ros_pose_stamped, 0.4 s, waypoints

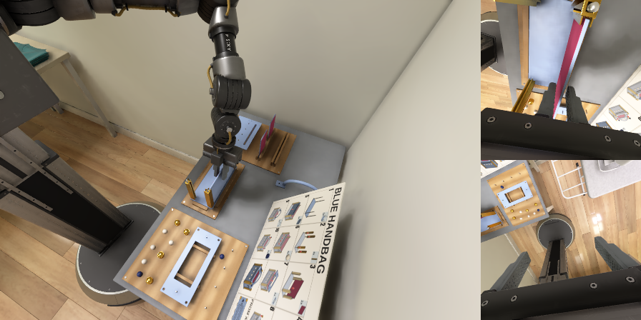R 336 -154 516, 0 0 -100, 0 -100 0, 110. L 431 348 114, 3 -25 -97, 99 12 0, 18. Camera 676 56 735, -29 50 -82, 85 53 2
right_pose: {position: {x: 0.3363, y: -0.1539, z: 0.5161}, orientation: {x: 1.000, y: -0.001, z: 0.000, w: 0.000}}
right_gripper: {position: 0.1100}
left_pose: {position: {x: 0.4305, y: 0.3478, z: 0.1139}, orientation: {x: 0.660, y: 0.741, z: -0.082, w: 0.094}}
left_gripper: {position: 0.0184}

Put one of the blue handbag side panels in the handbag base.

right_pose: {position: {x: 0.3363, y: -0.1540, z: 0.5161}, orientation: {x: 1.000, y: -0.001, z: 0.000, w: 0.000}}
left_pose: {position: {x: 0.4302, y: 0.3487, z: 0.1358}, orientation: {x: 0.660, y: 0.741, z: -0.080, w: 0.095}}
